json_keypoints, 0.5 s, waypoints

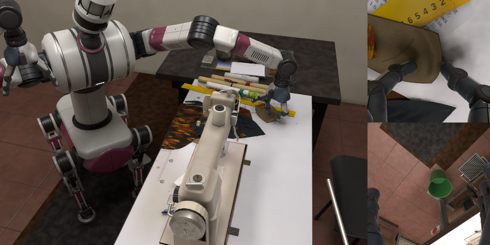R 400 -250 1033, 0 0 -100, 0 100 0, 126, tips 0 -75 145, 23 74 147, 0 74 147, -23 74 147. L 666 581 784, -3 -1 -100, 100 5 -3, 29, tips 0 24 145, 23 -103 129, 0 -22 147, -23 -103 129. Camera 1491 -300 1649, -68 39 -62, 49 87 0
{"right": {"points": [400.2, -249.6, 1153.0, 400.2, -322.8, 1033.1, 400.0, -176.7, 1032.9], "thumb": [0.0, -75.4, 145.1], "index": [23.0, 73.7, 146.7], "middle": [0.0, 73.7, 146.7], "ring": [-23.0, 73.7, 146.7]}, "left": {"points": [669.8, 582.3, 903.7, 690.5, 582.7, 783.0, 641.6, 580.3, 784.5], "thumb": [0.0, 24.3, 145.1], "index": [23.0, -102.7, 128.9], "middle": [0.0, -22.4, 146.6], "ring": [-23.0, -102.7, 128.9]}}

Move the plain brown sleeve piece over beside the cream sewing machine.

{"right": {"points": [400.2, -249.5, 1152.9, 400.2, -322.7, 1033.0, 400.0, -176.6, 1032.8], "thumb": [0.0, -75.3, 145.1], "index": [23.0, 73.6, 146.8], "middle": [0.0, 73.6, 146.8], "ring": [-23.0, 73.6, 146.8]}, "left": {"points": [669.7, 582.7, 900.6, 685.5, 582.8, 780.1, 646.5, 580.9, 781.3], "thumb": [0.0, 19.3, 145.1], "index": [23.0, -103.3, 128.8], "middle": [0.0, -17.9, 146.6], "ring": [-23.0, -103.3, 128.8]}}
